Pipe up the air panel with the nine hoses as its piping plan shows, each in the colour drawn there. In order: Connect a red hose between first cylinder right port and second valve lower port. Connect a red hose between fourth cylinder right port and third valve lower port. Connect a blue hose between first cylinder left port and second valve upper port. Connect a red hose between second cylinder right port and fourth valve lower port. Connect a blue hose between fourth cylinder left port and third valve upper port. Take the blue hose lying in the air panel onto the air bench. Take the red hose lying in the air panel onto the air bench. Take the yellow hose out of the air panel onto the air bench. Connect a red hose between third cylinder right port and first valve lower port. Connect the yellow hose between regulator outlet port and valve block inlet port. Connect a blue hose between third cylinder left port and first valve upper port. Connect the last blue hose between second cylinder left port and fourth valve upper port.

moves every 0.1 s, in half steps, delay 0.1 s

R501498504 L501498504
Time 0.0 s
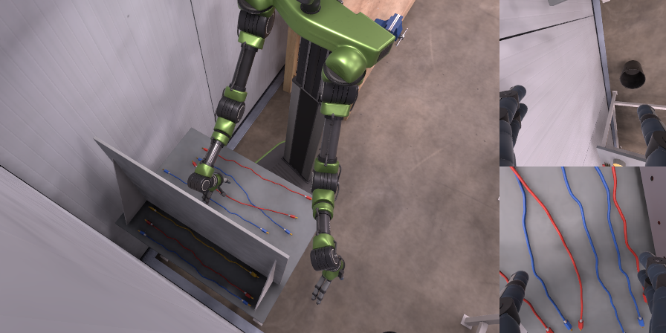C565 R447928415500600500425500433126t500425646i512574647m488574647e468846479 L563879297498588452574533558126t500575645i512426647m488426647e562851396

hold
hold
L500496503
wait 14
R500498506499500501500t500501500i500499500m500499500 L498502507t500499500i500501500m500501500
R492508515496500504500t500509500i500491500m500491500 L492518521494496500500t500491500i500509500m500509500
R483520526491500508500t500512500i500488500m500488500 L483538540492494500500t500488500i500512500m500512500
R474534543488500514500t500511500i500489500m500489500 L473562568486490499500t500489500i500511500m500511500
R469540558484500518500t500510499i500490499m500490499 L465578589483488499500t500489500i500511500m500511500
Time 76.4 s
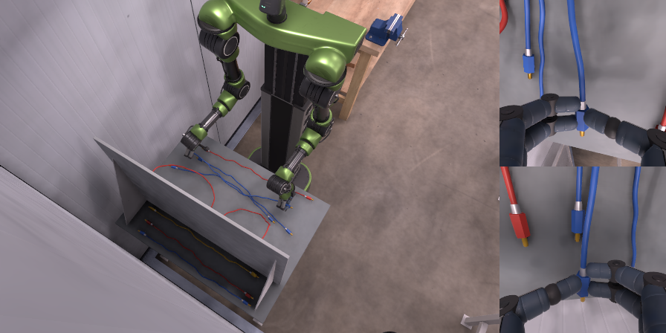C565 R409947480471596493467483407004t500490626i512511631m488512631e473874532 L532948405503594466565524573003t500510626i512489630m488489631e569873478

R531392482479466506500 L487414504494536510500
R536384469474462506500t500516489i500484490m500483489 L485406492494542510500
R542386459474460506500 L487404482494544510500
R546398448473458504500t500517488 L488408472494544510500
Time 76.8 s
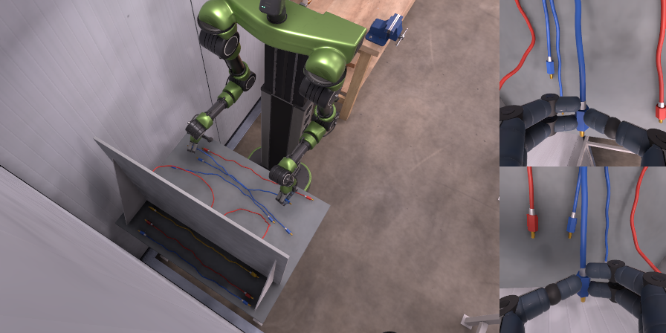C565 R414930475471593475486471405004t500490626i512511630m488512631e479871541 L529934405491593464577529557003t500510626i512490630m488488631e573871483

R549412437475456504500 L490412462495546512500
R552428425476454501500t500518487i500483489m500482488 L490418453496546509500
R555442412478454500500 L492422444497546508500
R559458399481454498500 L494428434499546507500
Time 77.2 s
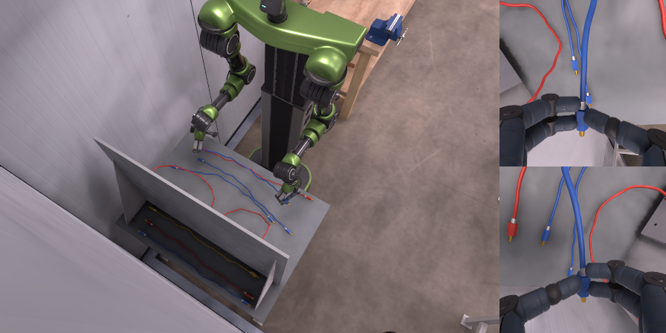C565 R421918466477588459507460409004t500491626i512511630m488512631e478869546 L528922399478591466586535538003t500510626i512490630m488488631e571871484

R563472388483452497500 L495434427501546506500
R564488381485452496500 L496440419500546504500
R563500375487452497500 L497446412502546504500
R564514372492454497500 L498450407501546502500
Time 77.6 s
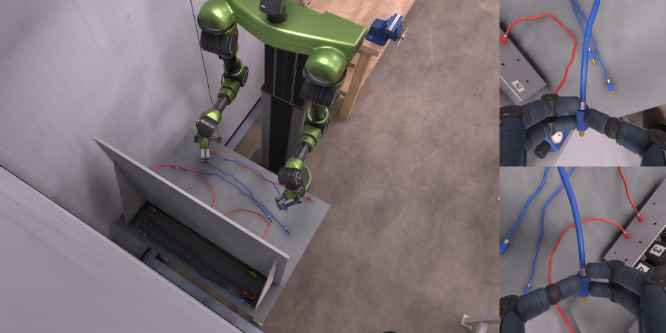C565 R431914448490584447529452417004t500491626i512511630m488512631e471871544 L526912388467590473591538515003t500510626i512490630m488488631e563873478

R560524370495456498500 L497456405503546501500
R558532370497456499500 L498462403502546499500
R554540370500456500500 L496468402503548496500
R550546372504458503500 L496474402502546495500
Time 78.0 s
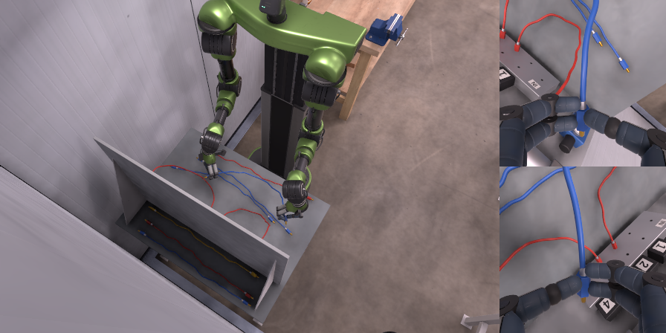C565 R441918427504583444548450428004t500491626i512511630m488512631e463875531 L525905373461591484592538492003t500510626i512490630m488488631e556876463

R546550372507458505500 L495478404501546493500
R540554375509458509500 L492482408498546492500
R534556376511456513500 L491488411498546492500
R525554385512456516500 L488494417497546490500
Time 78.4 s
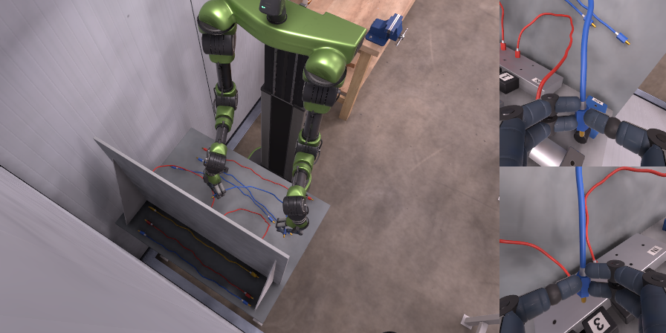C565 R449928404514586451567455441004t500491626i512511630m488512631e460876507 L524902355462592496587535466003t500510626i512490630m488488631e550875442

R517550395514458520500 L484498423496544488500
R508540413515462521500 L483502435495540489500
R500532433513468522500 L482504446495536489500
R495520453510476520500 L484504463494530492500
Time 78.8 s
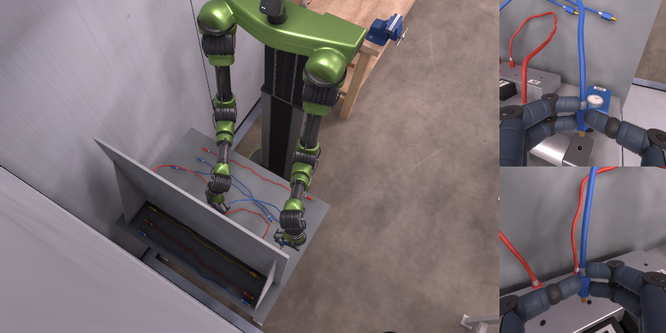C565 R451935390515591461581466453004t500491626i512511630m488512631e460873492 L522902345466594502580530448003t500510626i512490630m488488631e547873433

R493512472508482516500 L486502476495522494500
R493506486 L490500489496514496500
hold
L498500501
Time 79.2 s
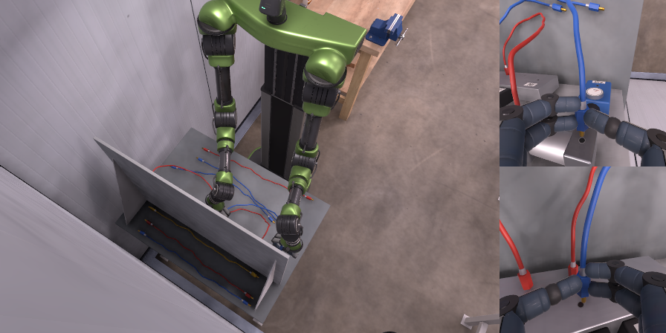C565 R450937385511594466588475460004t500491626i512511630m488512631e460870483 L520903340470595504574526438003t500510626i512490630m488488631e546871429

hold
hold
R501498502
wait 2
L498496505
R499498503 L496498506
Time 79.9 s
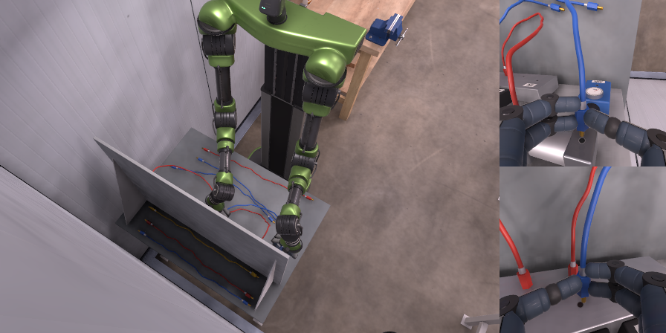C565 R450937384510594466588476460004t500491626i512511630m488512631e460870482 L520903340471595504574525437003t500510626i512490630m488488631e546871429

hold
L497498504
hold
hold
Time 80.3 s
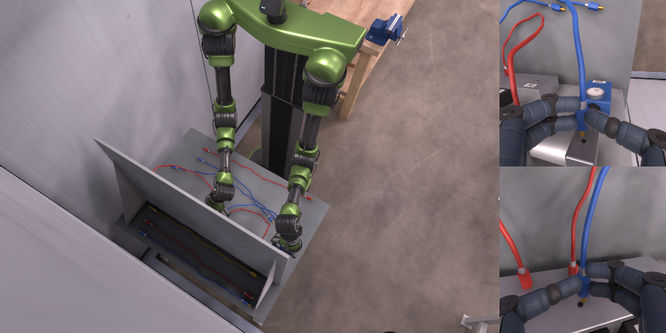C565 R450937384510594466588476460004t500491626i512511630m488512631e460870482 L520903340471595504574525437003t500510626i512490630m488488631e546871429

R496498502504500498500 L496498496506496495500
R495498498509502496500 L491498491511492490500
R491500496514504493500 L488498486511492490500
R491500496514504493500 L488498486508496494500
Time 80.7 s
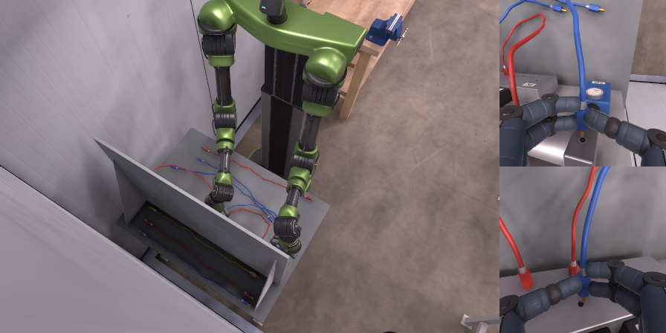C565 R449937384511594468588476459004t500491626i512511630m488512631e460869481 L519903339473596506576525440003t500510626i512490630m488488631e545871427

R490500494511502495500 L490498489
R493498495 L491496491
R494496492 L492496493
R494496492 L491498491
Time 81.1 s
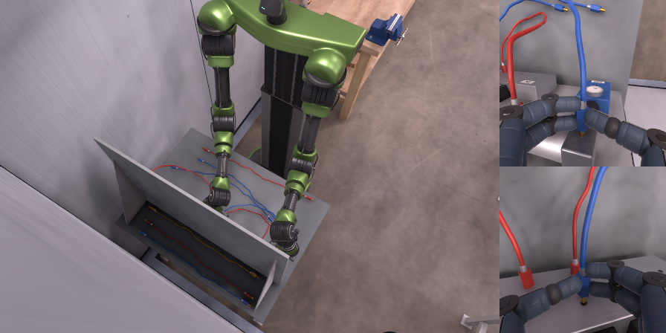C565 R448938383514596474587476456004t500491626i512511630m488512631e459867476 L518903337475596509577525442003t500510626i512490630m488488631e543869423

R491496491
R490496489
hold
hold
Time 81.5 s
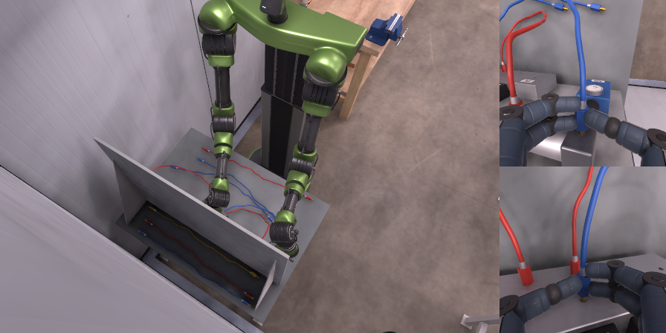C565 R447938381514596474587476456004t500491626i512511630m488512631e459866473 L517903337475596509577525442003t500509626i512490630m488488631e542868421

hold
hold
hold
hold
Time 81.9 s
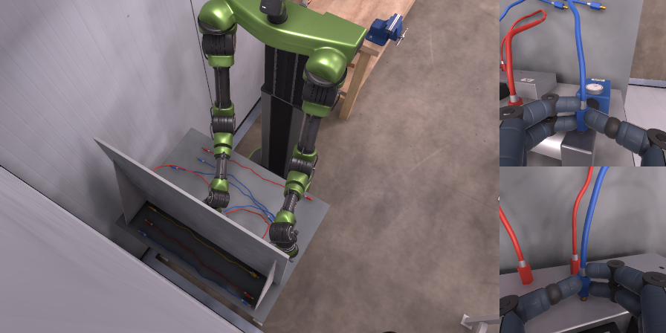C565 R447938381514596474587476456004t500491626i512511630m488512631e458866473 L517903336475596509577525442003t500510626i512490630m488488631e542868421

hold
R492494493 L493496495
R489494487 L490494489
R485492483 L488494484
R484492481 L485492479
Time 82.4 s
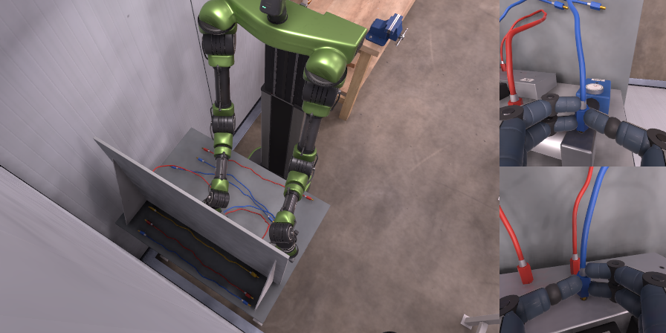C565 R447937381514596474587476456004t500491626i512511630m488512631e458865472 L517903336475596509577525442003t500510626i512490630m488488631e542868421

R481490476 L483492475
R479488472 L481490471
R479490470 L481492471
R479490472 L482492473
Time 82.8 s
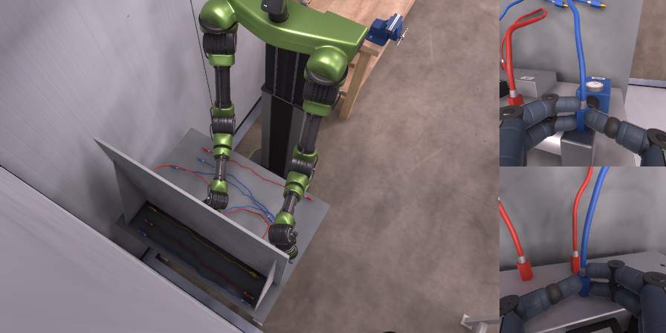C565 R446937379514596475587476456004t500491626i512511630m488512632e457863469 L516903335475596510577526442003t500509626i512490630m488488631e541867418

R481490476
R484490477t500518486m500481487 L483492475
R491492487 L488494486
R496496497 L496496496
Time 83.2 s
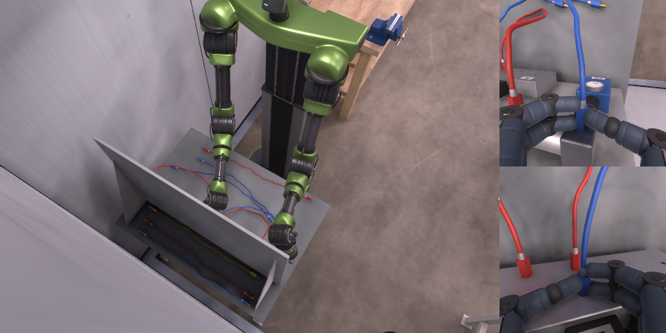C565 R446937379514596475587476456004t500491626i512511630m488512632e457863468 L516903335475596510577526442003t500509626i512489630m488488631e541866418

R501496502 L498498501
R503498505 L497498504
L497498504
hold
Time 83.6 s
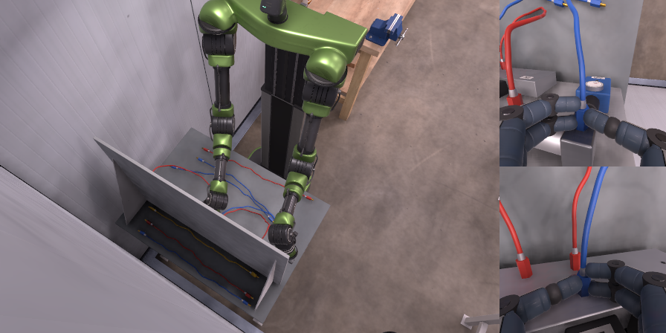C565 R446937379514596475587476456004t500491626i512511630m488512632e458864471 L516903335475596509577525442003t500509626i512490630m488488631e542867420

hold
hold
hold
R499498503 L496498500m500519488
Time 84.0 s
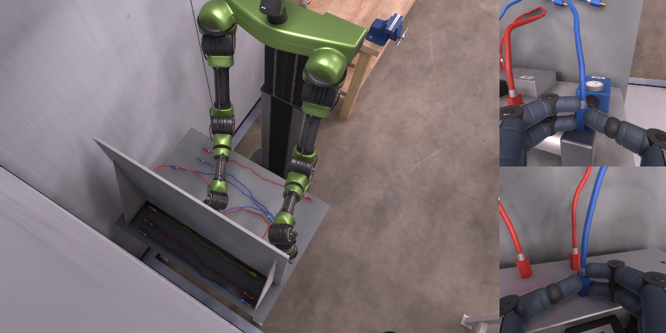C565 R446937379514596474586476456004t500491626i512511630m488512632e458865471 L516903335475596508577525442003t500509626i512490630m488488631e542868420

R498498501t500512492i500489493m500487491 L495498498t500488492i500511493m500513491
Rt500499499i500500498m500499496 Lt500501499i500500497m500501496
R499496503t500489503i500508500m500507499 L496496500t500511503i500491500m500493499
R499492507t500488503i500509500m500509499 L498492501t500512503i500490500m500491499
R498486510t500488504i500509501m500509500 L504486503t500513504i500490501m500491500
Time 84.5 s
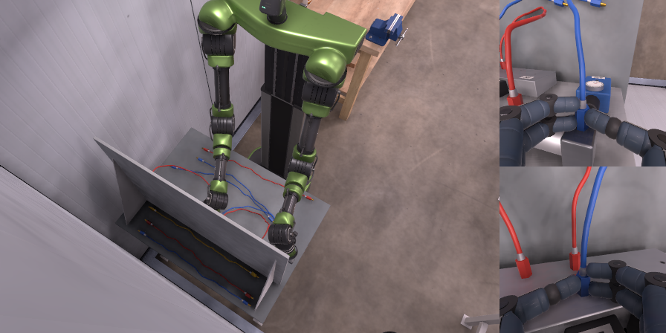C565 R446937379514596474587476456008t500488627i512513630m488513630e458865471 L516903335475596508577525442007t500512626i512488629m488487630e542867420

R499474516t500495501i500504500m500504500 L510472506t500505502i500494501m500496501
R499462521499502498500t500499500i500501500 L515460513t500501501i500499501
R502460526497508495500 L523454529i500501500
R505462533495516489500m500499500 L532456551m500501500
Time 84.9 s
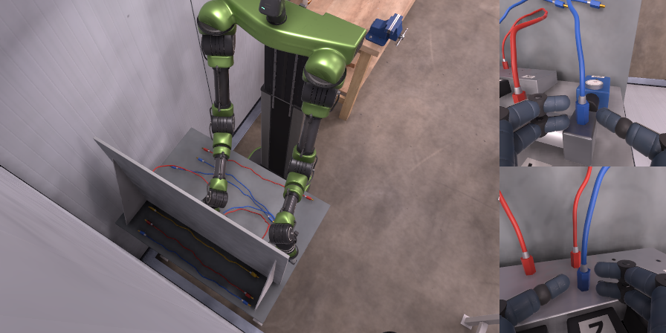C565 R445934381514596474586475456026t500478630i512520630m488521631e458866474 L517900335475596508577525442026t500522630i512479631m488479631e542867420

R507462546490524485500 L543470577500496500500
R506460562487532482500 L551486598499490498500
R503458581486538480500 L552502604498476496500
R498460599484540481500 L547512599497464495500
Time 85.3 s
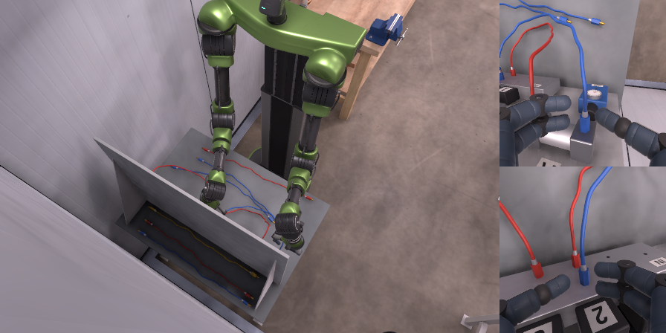C565 R447928387517593468579468448025t500478629i512520630m488520630e458870482 L523895344475596508578525443025t500522630i512480631m488480631e545871427

R493464615486542485500 L545522594497456495500
R487470627487544488500 L543530590496452493500
R482474634489544492500 L543536590496450493500
R477480639490544494500 L544542592496448493500
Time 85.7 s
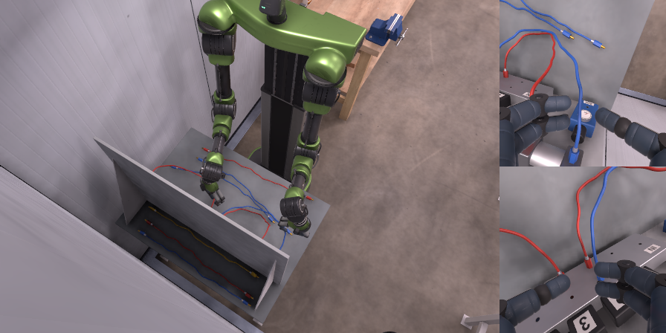C565 R445921406515588455560456433025t500478629i512520630m488520630e459876507 L532899361477597499591521464025t500522630i512480631m488480631e551875446

R476486639492542497500 L545548594496448493500
R475492642496542500500 L545552596496448493500
R472498641498542501500 L545558596496450493500
R472504641501542502500 L545562594496450493500
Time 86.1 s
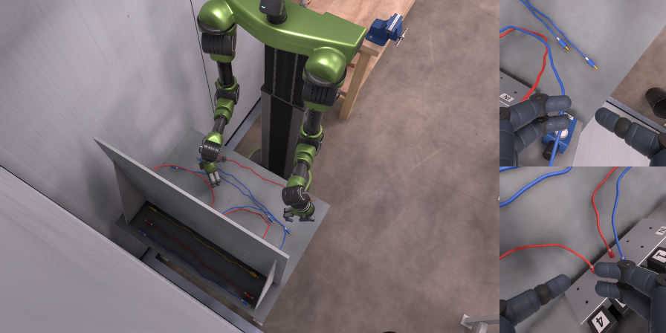C565 R442919425507586449544452424025t500478629i512520630m488520630e462876523 L538905374481598492598518487025t500522630i512480631m488480631e554876459

R470512638504544503500 L544566592496450493500
R469520636506544504500 L544568592496448493500
R469526634510546506500 L543570590496448493500
R469534631512546505500 L541572587496448493500
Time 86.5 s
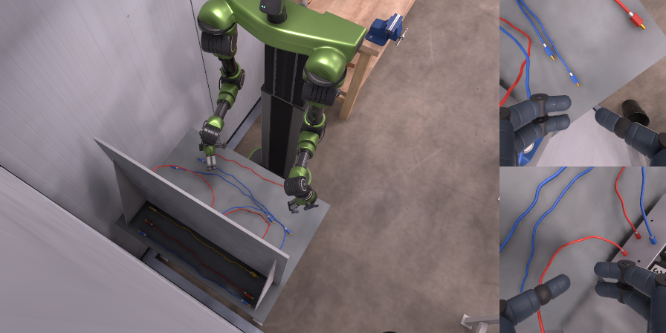C565 R436921449492587451523453415025t500478629i512520630m488520630e469871546 L546917390489598485597514518025t500522630i512480631m488480631e560874478

R471540622514546506500 L538574581496450493500
R473548612516544505500 L537576578496450493500
R474554600520544504500 L534578572496450493500
R476562590521544501500 L531578567496448493500
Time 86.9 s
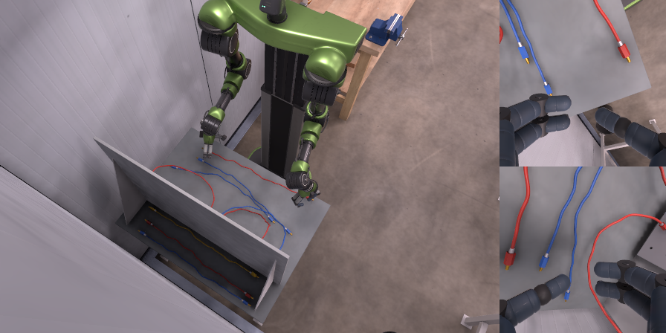C565 R431927467480589459505459409025t500478629i512520630m488520630e475867553 L551927401496598481590511541025t500522630i512480631m488480631e563871487

R478566578522544500500 L528578560496448493500
R481572565524542499500 L524578553496448493500
R486578552526542498500 L520576544496450493500
R487580540525540496500 L517574538496450493500
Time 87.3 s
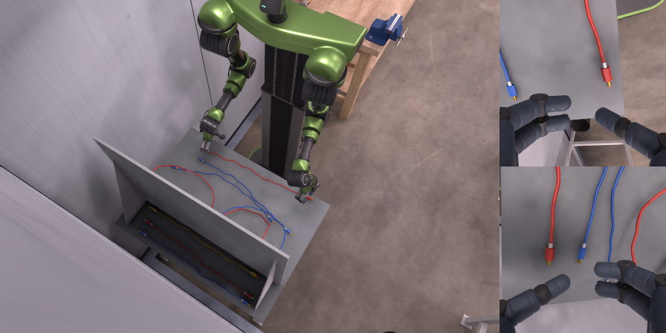C565 R428937480472593476482470406025t500478629i512520630m488520630e479867553 L556940411506598479576509565025t500522630i512480631m488480631e565869492

R490578530524538495500 L512568528497452495500
R494572519521534494500 L508560521496458496500
R496560511519528493500 L505548511496466497500
R498546505515520495500 L503534505498474496500
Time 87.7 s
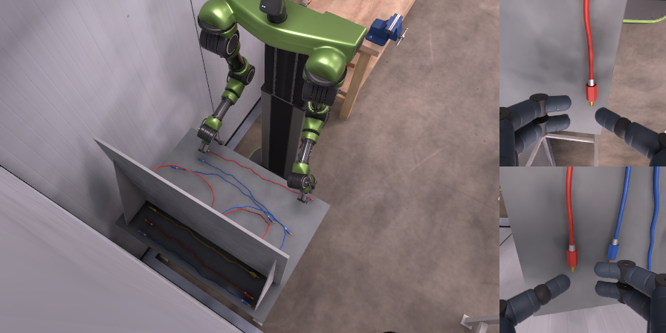C565 R426951487471596496460484410025t500478629i512520630m488520630e476871543 L559952417516597480554509584025t500522630i512480631m488480631e564869491

R498528501 L501520502499484498500
R500514500504506498500
hold
hold
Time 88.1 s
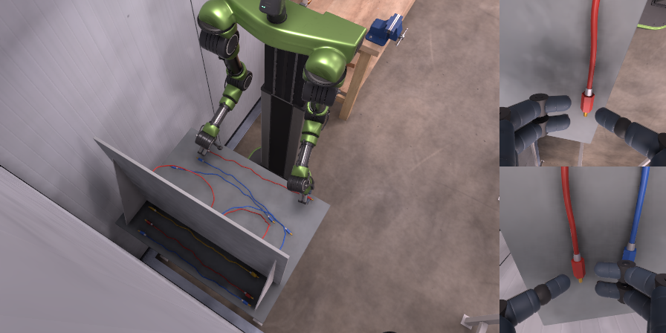C565 R425956487473596503454490412025t500478629i512520630m488520630e474872540 L559956417519596481547509588025t500522630i512480631m488480631e563870489

hold
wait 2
R500500500 L502500499
R499502498 L501502497
hold
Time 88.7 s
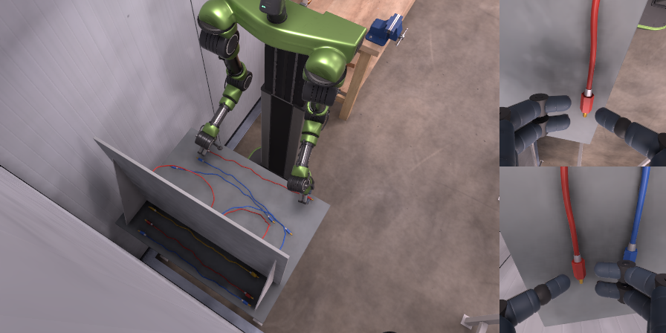C565 R425956487473596503453490412025t500478629i512520630m488520630e474872539 L559956417519596481546509588025t500522630i512480631m488480631e563870489

hold
hold
hold
R504508503502498499500 L502510504
R507518501 L503522505501498502500
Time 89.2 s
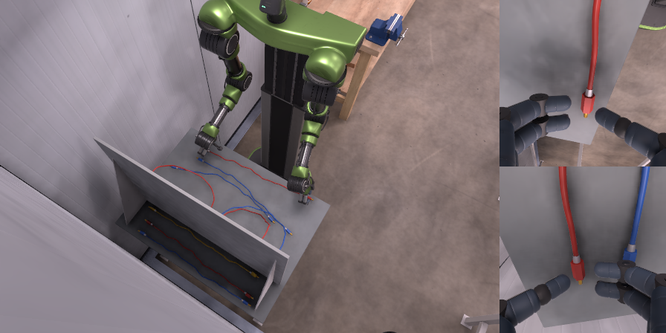C565 R425956487473596503453490412025t500478629i512520630m488520630e474872539 L559956417519596481546509588025t500522630i512480631m488480631e563870489

R507524501502498499500 L501526506
R504524500 L501526502
R503520501 L500520500
R501516502502500499500 L500516500
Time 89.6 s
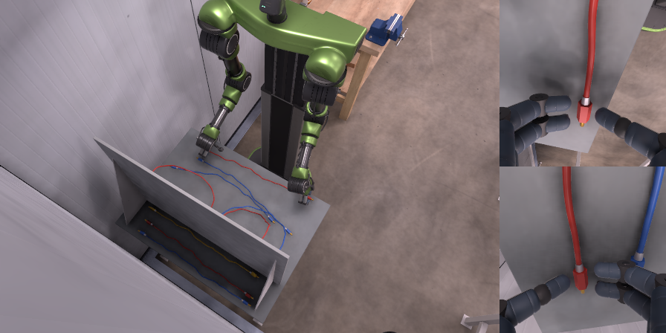C565 R426960487473596504454491412025t500478629i512520630m488520630e473873538 L559960417518597481546509589025t500522630i512480631m488480631e563871488

hold
hold
hold
hold
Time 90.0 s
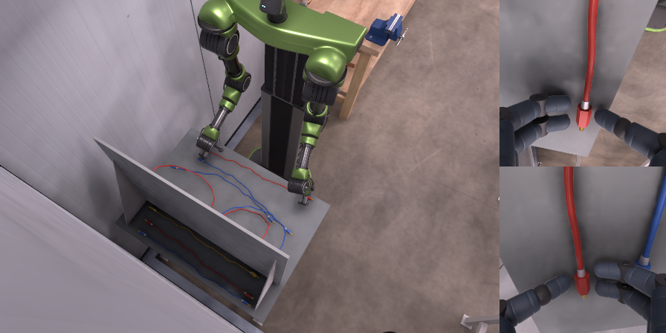C565 R426961487474596504454491412024t500479629i512520630m488520630e473873538 L559961417518597481546509589024t500521629i512480631m488480631e562871488

R500506500t500504501i500495500m500495500 L498506501t500496501i500505500m500505500
R499510498 L498510501
R499514498t500504501i500495500m500495500 L500512500t500496501i500505500m500505500
R499516498t500504501i500495500m500495500 L499514498t500496501i500505500m500505500
Rm500495500 Lt500496501i500505500m500505500
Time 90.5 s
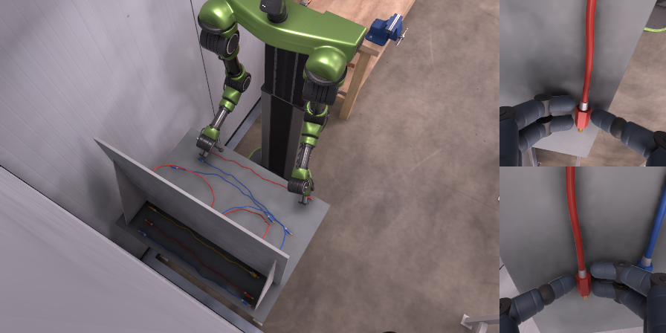C565 R426962487474596505454492412015t500484628i512516630m488515630e473873537 L559962418518597481546508589015t500516628i512484630m488484631e562871487

R498514496t500503502i500496501m500495500 Lm500505500
Rt500497502i500496501m500501500 Lt500499500i500502500m500503498
Ri500499501
R499512498t500501500i500499500m500497498 L499510498
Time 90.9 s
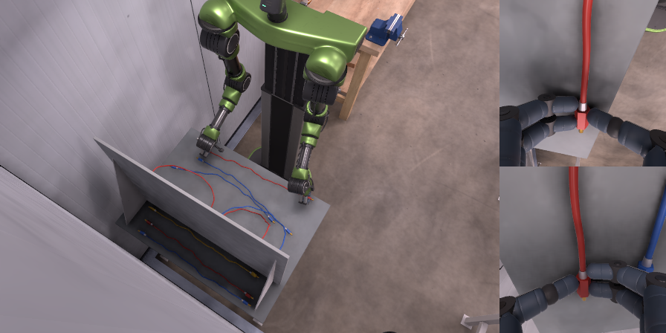C565 R426962487474596504454492412009t500487627i512512629m488513631e473873537 L559962418518597481546509589009t500513628i512487630m488487631e562871487

R499508498 L500506500m500502499
R499504498m500496499 L500504500
R499502498 L500500500
R499496498 L500496500
